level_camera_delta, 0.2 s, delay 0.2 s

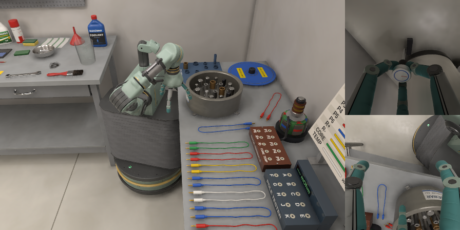R -14 721 1016, 0 100 0, 27 0 96, 142, tips 0 -82 147, 71 41 147, -71 41 147. L 14 1579 1933, -30 95 12, 21 19 -96, 15, tips 0 16 145, 14 -8 145, -12 -7 145. Base. Camera 1707, -2 63 78, 100 2 0

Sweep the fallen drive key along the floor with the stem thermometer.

R500500500500500500500i500500500 L496502504497498508485t501477485i472521477m521514485 B500500500
